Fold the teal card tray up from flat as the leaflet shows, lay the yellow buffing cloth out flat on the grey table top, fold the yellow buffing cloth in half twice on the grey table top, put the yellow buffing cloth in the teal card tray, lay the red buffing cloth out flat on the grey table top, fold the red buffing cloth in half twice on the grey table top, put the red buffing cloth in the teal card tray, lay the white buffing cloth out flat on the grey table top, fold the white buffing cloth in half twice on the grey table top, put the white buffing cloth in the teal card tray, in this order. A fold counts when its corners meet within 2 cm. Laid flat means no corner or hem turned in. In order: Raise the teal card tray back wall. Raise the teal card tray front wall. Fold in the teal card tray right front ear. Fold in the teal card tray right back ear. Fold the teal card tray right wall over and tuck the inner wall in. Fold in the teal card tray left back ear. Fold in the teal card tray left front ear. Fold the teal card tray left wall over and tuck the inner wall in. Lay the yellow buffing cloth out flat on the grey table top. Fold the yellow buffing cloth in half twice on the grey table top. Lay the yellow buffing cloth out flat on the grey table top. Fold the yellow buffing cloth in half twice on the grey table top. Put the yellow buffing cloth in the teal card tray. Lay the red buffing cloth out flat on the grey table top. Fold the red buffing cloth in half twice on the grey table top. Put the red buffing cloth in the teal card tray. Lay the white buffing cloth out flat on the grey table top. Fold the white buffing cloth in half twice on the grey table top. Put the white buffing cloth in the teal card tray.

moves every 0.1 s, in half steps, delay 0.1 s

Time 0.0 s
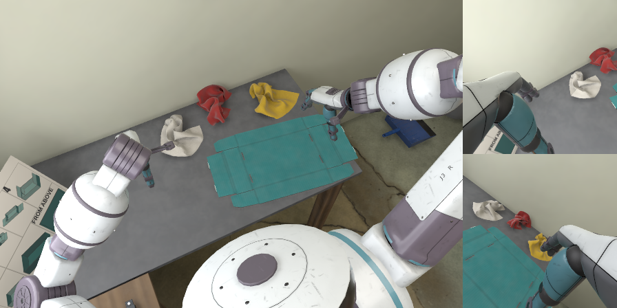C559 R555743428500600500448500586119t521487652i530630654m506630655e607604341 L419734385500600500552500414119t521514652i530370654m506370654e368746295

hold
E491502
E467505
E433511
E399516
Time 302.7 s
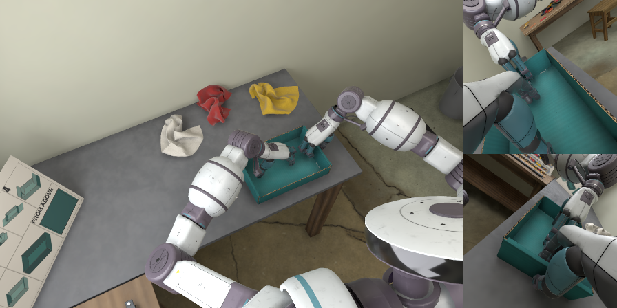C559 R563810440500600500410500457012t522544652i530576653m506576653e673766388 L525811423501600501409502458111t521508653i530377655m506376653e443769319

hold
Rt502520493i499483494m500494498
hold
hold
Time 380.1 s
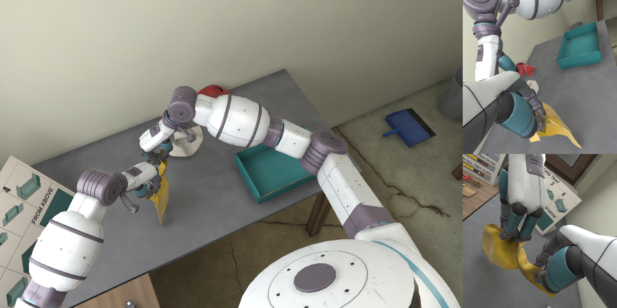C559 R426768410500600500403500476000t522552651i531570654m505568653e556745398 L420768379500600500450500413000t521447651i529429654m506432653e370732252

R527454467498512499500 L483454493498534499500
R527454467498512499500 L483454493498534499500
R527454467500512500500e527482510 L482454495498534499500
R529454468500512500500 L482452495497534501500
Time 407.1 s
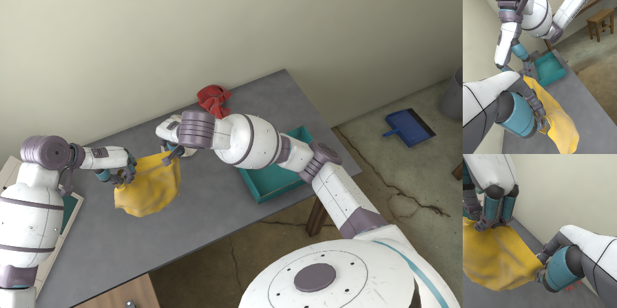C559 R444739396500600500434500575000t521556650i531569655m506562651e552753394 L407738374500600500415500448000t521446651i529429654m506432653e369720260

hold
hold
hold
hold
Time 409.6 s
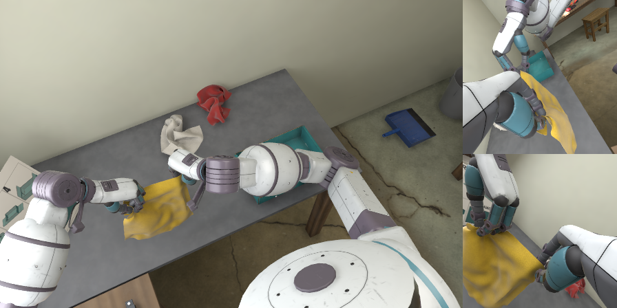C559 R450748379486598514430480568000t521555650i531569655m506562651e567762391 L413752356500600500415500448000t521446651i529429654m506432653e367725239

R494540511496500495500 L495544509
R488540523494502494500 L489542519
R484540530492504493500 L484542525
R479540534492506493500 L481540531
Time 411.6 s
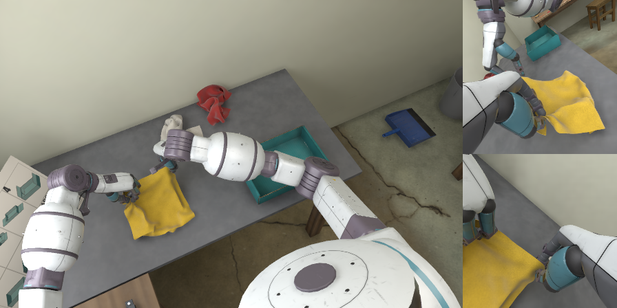C559 R431789411509599488442515580000t521556650i531569655m506562651e552765387 L395792384500600500415500448000t521446651i529429654m506432653e376741263

R478540536494506494500 L478534531
R477538538493508496500 L479532530
R477536538493508496500 L482532529
R480534532496506495500 L486530526
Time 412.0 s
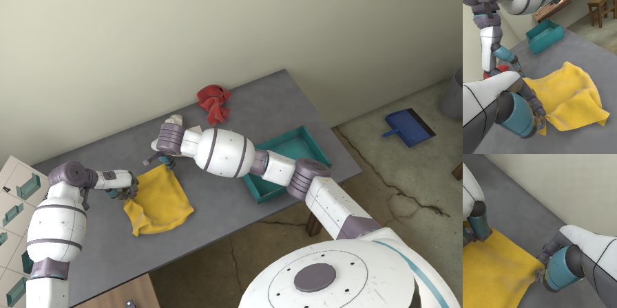C559 R426799420512597480448523582000t521556650i531569655m506562651e542764385 L391800391500600500415500448000t521446651i529429654m506432653e380743272

R483530527496504495500 L487526525
R486526522496502498500 L487520520
R488520518498500499500 L489516517
R490520518498500499500 L490516515
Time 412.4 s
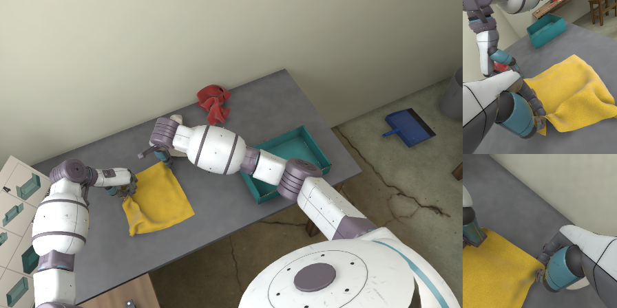C559 R423804425515596476450528582000t521556650i531569655m506562651e537763384 L388805396500600500415500448000t521446651i529429654m506432653e382745277

R490518518496500498500e484488500 L490516515
R491516513 L491514513
R493512510498500499500 L493510508
L496506503
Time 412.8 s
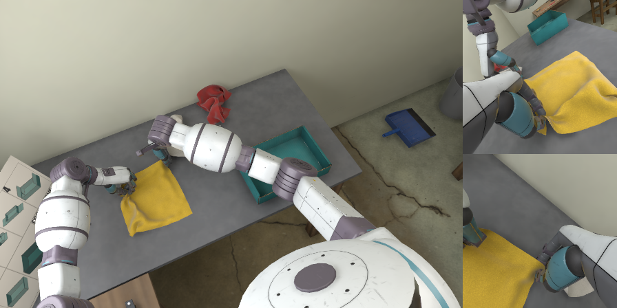C559 R421808428516595474450531581000t521556650i531569655m506562651e534761384 L386809399500600500415500448000t521446651i529429654m506432653e384746281

R499500502
L500500500
hold
hold
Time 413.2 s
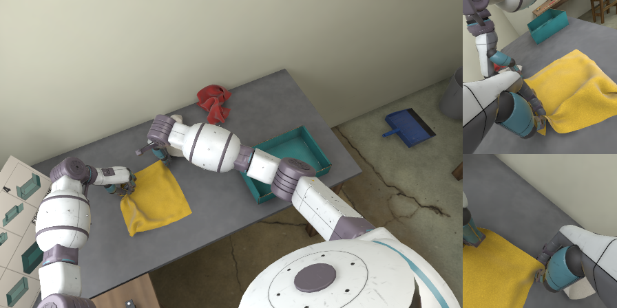C559 R420809429516595474451531581000t521556650i531569655m506562651e533760383 L385809399500600500415500448000t521446651i529429654m506432653e384746281

L499502502500504500500
L497502501500512500500
L497502501501520498500
L498502499501526498500
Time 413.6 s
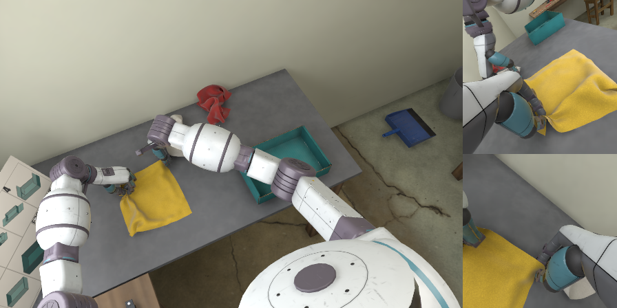C559 R420809429516595474451531581000t521556650i531569655m506562651e533760383 L385809399500600500412500453000t521446651i529429654m506432653e385746283

L498504499498528499500e514486537
L499504502498528499500
L499502502500528500500
L499502502500528500500
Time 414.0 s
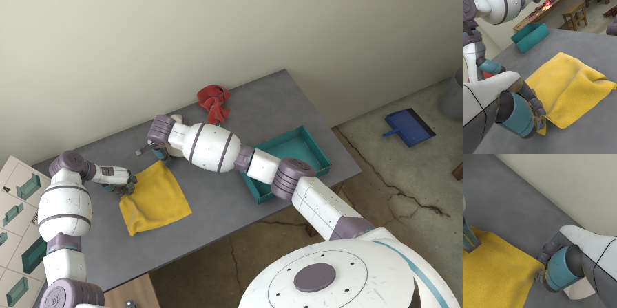C559 R420809429516595474451531581000t521556650i531569655m506562651e533760383 L385810399502600500404502472000t521446651i529429654m506432653e388744290

L497502501500528500500
L499502502498528499500
L498502499497524501500
L500502500499516502500
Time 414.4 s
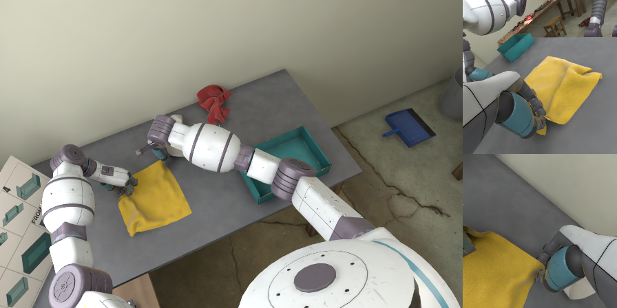C559 R420809429516595474451531581000t521556650i531569655m506562651e533760383 L384811399503600501400503492000t521446651i529429654m506432653e392742298

L500500500499508502500
hold
hold
hold
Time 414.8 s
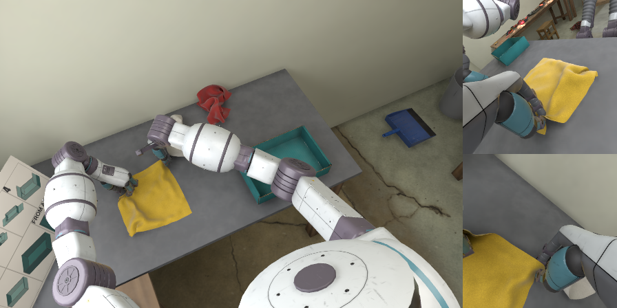C559 R420809429516595474451531581000t521556650i531569655m506562651e533760383 L384811399502600500400502497000t521446651i529429654m506432653e394741301

hold
L500502500
L500504500
L500504500
L500504500
L497504501t502488495i500512496m500503498
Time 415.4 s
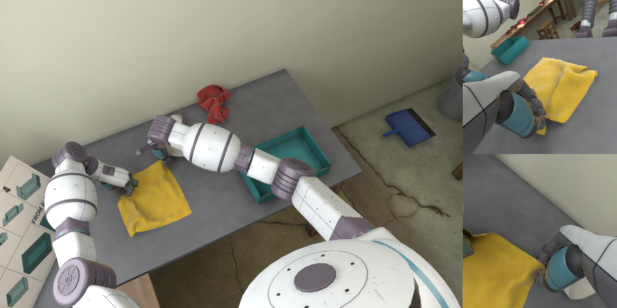C559 R420809429516595474451531581000t521556650i531569655m506562651e533760383 L384811399502600500400502497000t521446651i529429654m506432653e394741302

L496504500t501501500i500504499m500499500
L494504499t500510502i500498501m500495502
L492504498t501510502
L491504500t501513502i500493501m500493501
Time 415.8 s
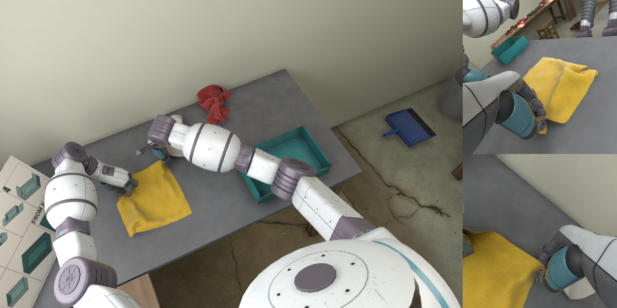C559 R420809429516595474451531581000t521556650i531569655m506562651e533760383 L384811399502600500400502497000t521450652i529430654m506430653e395741302

L491504500t500504501i501497500m500498500
L493504501t500504500i501494500m500496500
L494504499i501496500m500499500
L494506499t499508500i500493500m500496500
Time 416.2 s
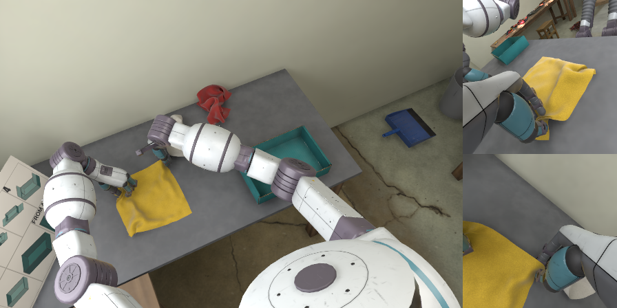C559 R420809429516595474451531581000t521556650i531569655m506562651e533760383 L382811399502600500400502497012t522457653i530424654m506425654e395740303

L493504501t499507501i500499500m500498500
L493504501t499511501i499498500m500495500
L493504501t500509501m500497500
L494506499t500512501i500496500m500495500
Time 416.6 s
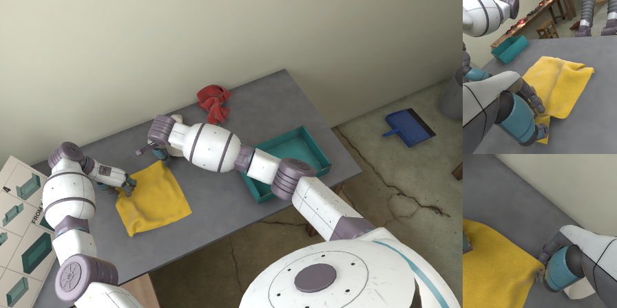C559 R420809429516595474451531581000t521556650i531569655m506562651e533760383 L381811399502600500400502497022t521463653i530420655m506421654e396740304

L494506499t500509501i500498500m500498500
L492506498t500511501i500496500m500496500
L491506500t500513500i500494500m500494500
hold
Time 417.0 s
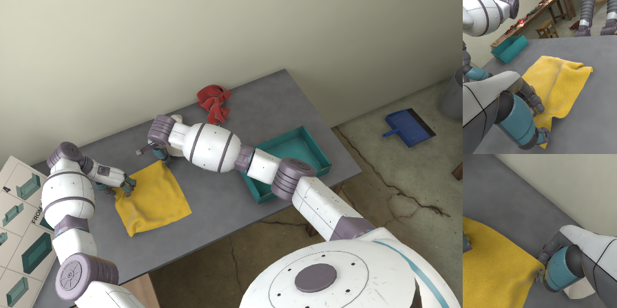C559 R420809429516595474451531581000t521556650i531569655m506562651e533760383 L380811399501600500400501497034t521471653i530416655m506416654e396739304

Lt500509500
hold
L498504499t500502500
Lt501494500i500503500m500502500
L500500500500500500500t501489499i500505499m500503499
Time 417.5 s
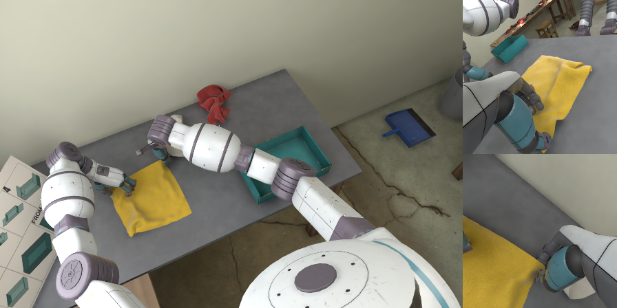C559 R420809429516595474451531581000t521556650i531569655m506562651e533760383 L379811399501600500400501497048t521479653i530411654m506411654e396739305

L500496500t501484499i500508499m500504499
L500488500501500498500t500489499i500505499m500503499
L500476500t499504501i500495501m500497501
L501470498
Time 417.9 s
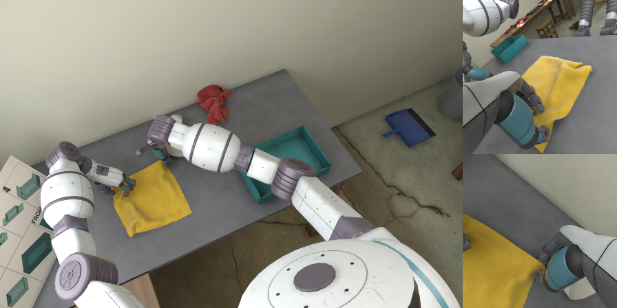C559 R420809429516595474451531581000t521556650i531569655m506562651e533760383 L379810399501600500400501497028t522465652i530418654m506415654e395739304

L500508500i500494501
hold
hold
L499496502
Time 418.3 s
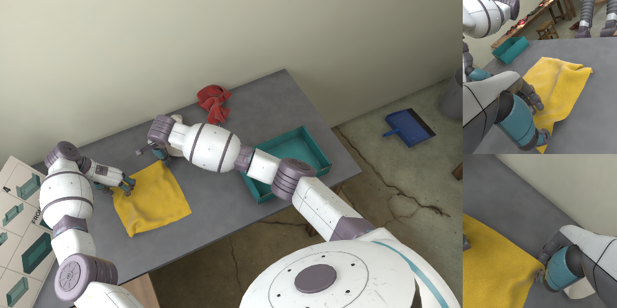C559 R420809429516595474451531581000t521556650i531569655m506562651e533760383 L379810399502600500400502497041t521473653i530411655m506411655e396739304

hold
hold
Lt501499500i500501500m500501500
L500504500t501496500i500503500m500502500
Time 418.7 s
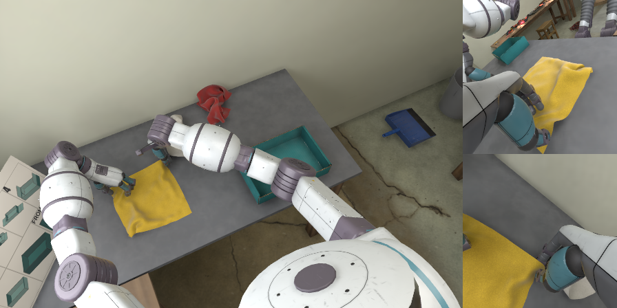C559 R420809429516595474451531581000t521556650i531569655m506562651e533760383 L379810399502600500400502497041t521473653i530411655m506411655e395739304

L500506500t500498500i500502500
L500506500t500501500
L500504500t500501500
L500504500
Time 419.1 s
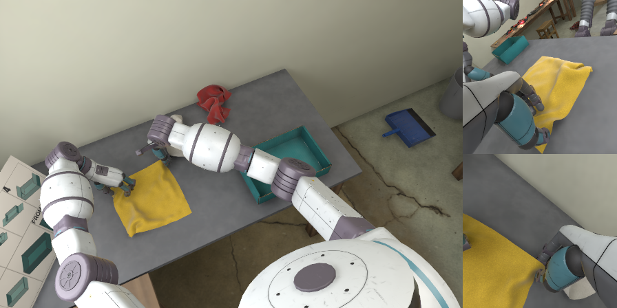C559 R420809429516595474451531581000t521556650i531569655m506562651e533760383 L379811399502600500400502497038t521471653i530413655m506413655e396739304

L502504501t500498500i500503500m500503500
L504504500i500502500m500501500
L504502500t501490499i500507499m500504499
L504504500t502480496i500512497m500507498
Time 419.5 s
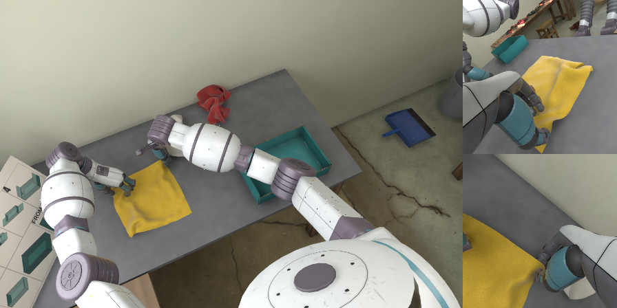C559 R420809429516595474451531581000t521556650i531569655m506562651e533760383 L379811399502600500400502497035t521470653i530415655m506414655e396740304

L506504501t502475493i500516495m500509497
L507502499t501481494i500513496m500508498
L505502498t501489496i500508498m500506499
L505504498i499507499m500504500
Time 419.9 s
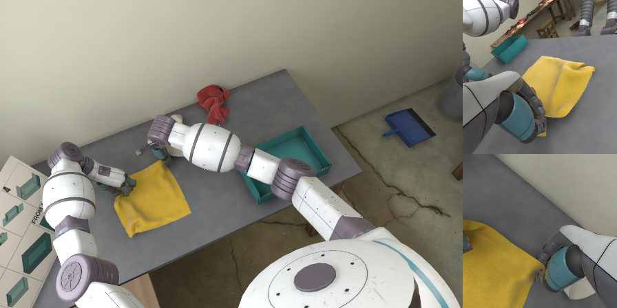C559 R420809429516595474451531581000t521556650i531569655m506562651e533760383 L381812399502600500400502497001t523448648i530429651m506423652e396740304

L506504501t501492497i499508498m500504499
L506504501t501490497i500509497m500504499
L508506502t501489497i500510497m500504500
L506506501
